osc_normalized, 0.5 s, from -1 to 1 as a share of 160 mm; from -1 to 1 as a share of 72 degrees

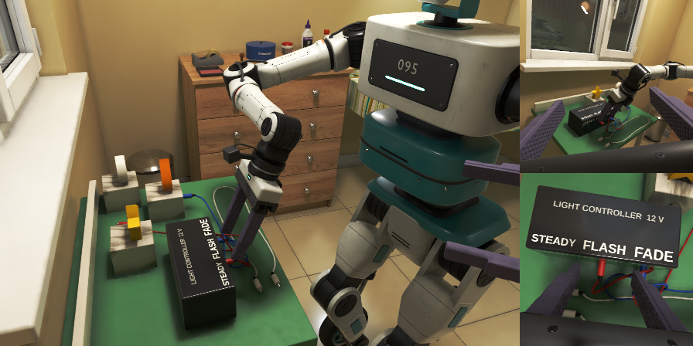R 498 -64 829, 38 -7 -92, -18 -98 0, 76. L 335 292 1081, 52 -85 -7, -79 -51 34, 128. Base. Camera 769 523 1366, -43 -75 -50, -87 49 2

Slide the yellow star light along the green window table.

[0.437, -0.565, 0.184, -0.001, -0.019, -0.004, -0.77, 0.000, 0.000, 0.000, 0.000, 0.000, 0.000, -1.00, 0.000, 0.000, 0.000]
